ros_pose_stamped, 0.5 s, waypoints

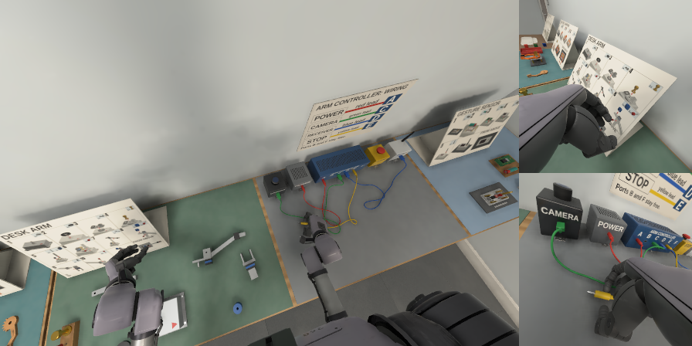R 267 -262 804, 10 20 -97, 81 -58 -3, 12, tips 16 28 108, 23 65 109, 5 44 74, -11 40 66, -27 37 59. L 358 372 1004, 55 -30 -78, -31 -94 14, 24, tips 15 -27 124, 22 -66 125, 5 -67 125, -11 -40 66, -27 -38 60. Base. Head -18 65. Camera 218 -19 1656, 40 -13 -91, -31 -95 0
right_pose: {position: {x: 0.2672, y: -0.2621, z: 0.8041}, orientation: {x: -0.885, y: -0.452, z: -0.092, w: 0.065}}
right_gripper: {position: 0.0118}
right_thumb: {thumb_x: 0.0155, thumb_y: 0.0276, thumb_z: 0.1080}
right_index: {index_x: 0.0225, index_y: 0.0651, index_z: 0.1093}
right_middle: {middle_x: 0.0050, middle_y: 0.0436, middle_z: 0.0742}
right_ring: {ring_x: -0.0113, ring_y: 0.0401, ring_z: 0.0657}
right_little: {little_x: -0.0270, little_y: 0.0374, little_z: 0.0594}
left_pose: {position: {x: 0.3583, y: 0.3716, z: 1.0040}, orientation: {x: 0.935, y: -0.128, z: 0.311, w: 0.116}}
left_gripper: {position: 0.0239}
left_thumb: {thumb_x: 0.0151, thumb_y: -0.0275, thumb_z: 0.1245}
left_index: {index_x: 0.0222, index_y: -0.0662, index_z: 0.1254}
left_middle: {middle_x: 0.0050, middle_y: -0.0665, middle_z: 0.1248}
left_ring: {ring_x: -0.0113, ring_y: -0.0403, ring_z: 0.0658}
left_little: {little_x: -0.0271, little_y: -0.0378, little_z: 0.0595}
base: {forward: 0.0000, left: 0.0000, turn_left: 0.000}
head: {pan: -0.314, tilt: 1.135}

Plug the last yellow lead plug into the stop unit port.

right_pose: {position: {x: 0.2658, y: -0.2619, z: 0.8041}, orientation: {x: -0.884, y: -0.453, z: -0.092, w: 0.067}}
right_gripper: {position: 0.0126}
right_thumb: {thumb_x: 0.0156, thumb_y: 0.0276, thumb_z: 0.1080}
right_index: {index_x: 0.0227, index_y: 0.0656, index_z: 0.1099}
right_middle: {middle_x: 0.0050, middle_y: 0.0435, middle_z: 0.0732}
right_ring: {ring_x: -0.0115, ring_y: 0.0401, ring_z: 0.0658}
right_little: {little_x: -0.0275, little_y: 0.0382, little_z: 0.0589}
left_pose: {position: {x: 0.3583, y: 0.3714, z: 1.0040}, orientation: {x: 0.935, y: -0.128, z: 0.311, w: 0.116}}
left_gripper: {position: 0.0243}
left_thumb: {thumb_x: 0.0141, thumb_y: -0.0275, thumb_z: 0.1237}
left_index: {index_x: 0.0221, index_y: -0.0666, index_z: 0.1259}
left_ring: {ring_x: -0.0114, ring_y: -0.0405, ring_z: 0.0655}
left_little: {little_x: -0.0273, little_y: -0.0377, little_z: 0.0596}
base: {forward: 0.0002, left: 0.0000, turn_left: 0.001}
head: {pan: -0.309, tilt: 1.134}
